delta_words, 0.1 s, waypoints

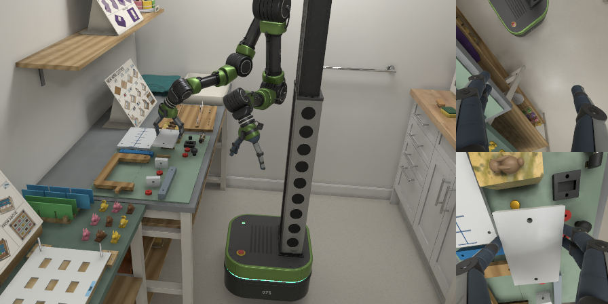R -251 851 1815, 2 100 -1, 99 -2 -15, 89, tips 0 -54 145, 12 52 147, -12 52 147. L 99 782 1461, 1 100 6, 73 4 -69, 126, tips 0 75 145, 12 -74 147, -12 -74 147. Base. Camera 949, 1 46 89, 100 -3 0

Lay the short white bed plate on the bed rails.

R right 20 up 50 away 100 cw 15 close 15t500526498i500477499m500479499 L right 0 B500500500
